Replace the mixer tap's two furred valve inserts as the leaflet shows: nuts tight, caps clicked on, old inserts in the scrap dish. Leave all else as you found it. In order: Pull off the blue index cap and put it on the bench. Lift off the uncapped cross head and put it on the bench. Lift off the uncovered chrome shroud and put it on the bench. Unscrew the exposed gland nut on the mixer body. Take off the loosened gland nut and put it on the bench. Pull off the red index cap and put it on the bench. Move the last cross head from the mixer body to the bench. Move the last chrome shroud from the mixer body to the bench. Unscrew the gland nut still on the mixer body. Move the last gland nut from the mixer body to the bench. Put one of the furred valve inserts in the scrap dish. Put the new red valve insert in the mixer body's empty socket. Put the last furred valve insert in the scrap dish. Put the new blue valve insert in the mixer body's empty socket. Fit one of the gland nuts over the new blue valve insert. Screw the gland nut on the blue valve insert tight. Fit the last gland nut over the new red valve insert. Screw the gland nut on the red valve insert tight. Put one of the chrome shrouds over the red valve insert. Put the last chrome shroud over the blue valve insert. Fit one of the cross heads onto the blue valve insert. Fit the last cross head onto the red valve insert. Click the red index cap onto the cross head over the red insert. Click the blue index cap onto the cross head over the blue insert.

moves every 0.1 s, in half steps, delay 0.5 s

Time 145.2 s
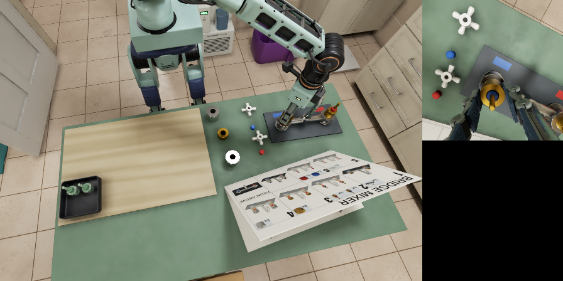C566 R569665348500600500560500580039e489563369

R499504498500618500500
R499504498500616500500
R499504498500616500500
R499504498500616500500
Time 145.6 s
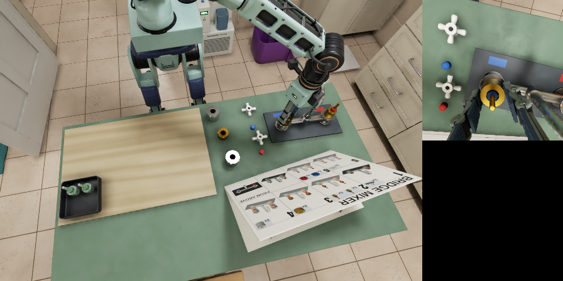C566 R568665348500600500588500548039e491560372

R499504498500616500500
R499504498500616500500
R499504498500618500500
R501504497500618500500
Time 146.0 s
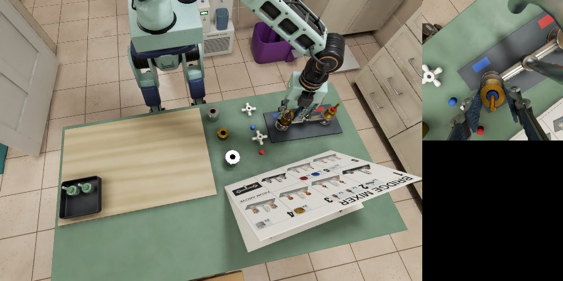C566 R568665348500600500593500464039e495557377

R501504497500616500500
R501504497500616500500
R501504497500618500500
R501504497500618500500
